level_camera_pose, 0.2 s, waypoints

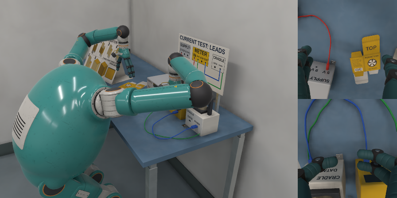R 122 564 1079, 0 100 0, -46 0 89, 32, tips 0 -25 130, 12 24 131, -12 24 131. L -142 506 1425, 0 100 0, -64 0 77, 126, tips 0 75 145, 12 -74 147, -12 -74 147. Base. Camera 668, 0 43 90, 100 -1 0
R531641520500600500454500589032t500500500i500500500m500500500 L464627606500600500436500577126t500500500i500500500m500500500 B500500500

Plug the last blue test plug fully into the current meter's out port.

R531643527500600500458500591031 L464627606500600501435499576126i500501500m500500499
